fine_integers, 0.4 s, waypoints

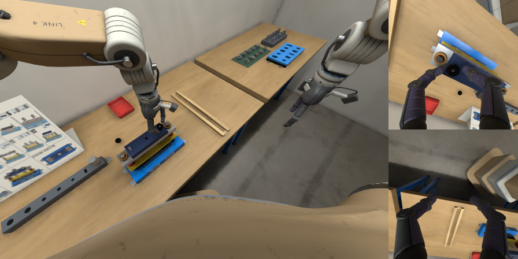R 330 -400 235, 0 0 -100, -71 71 0, 68, tips 0 -43 146, 0 42 147. L 396 76 185, 0 0 -100, -93 37 0, 37, tips 0 26 146, 0 -27 147. Base. Head -9 56. Camera 89 -13 597, 55 -8 -83, -15 -99 0
33011,-40014,23507,-12032,29000,56,6779,0,-4252,14563,0,4187,14655,39626,7581,18488,-17588,26002,-6,3657,0,2650,14632,0,-2667,14658,0,0,0,-1523,9828

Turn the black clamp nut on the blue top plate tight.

33019,-40010,23515,-12031,28996,73,6745,0,-4314,14565,0,4154,14653,39585,7615,18542,-18364,25480,43,2458,0,2050,14632,0,-1567,14658,-5,-11,-1,-1533,9828
